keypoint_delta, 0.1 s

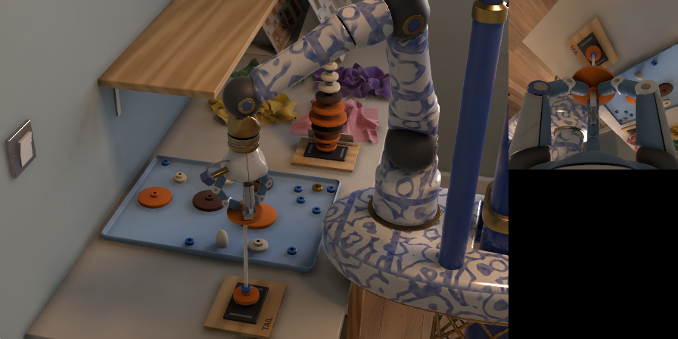R -25 927 1312, 0 100 0, -20 0 98, 16, tips 0 -16 131, 14 8 131, -14 8 131. Base. Camera 1184, 0 54 84, 100 1 0

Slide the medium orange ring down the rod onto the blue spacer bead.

R500506500497500514503500485t500506497i491494494m509495495 B500500500
